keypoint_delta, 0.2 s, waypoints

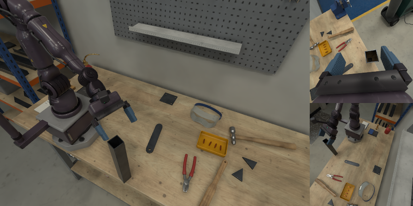R -107 431 331, 53 64 -56, -73 1 -68, 94. Camera 753, 1 70 71, 100 -1 0

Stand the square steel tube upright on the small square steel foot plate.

R493512480501499500503497499
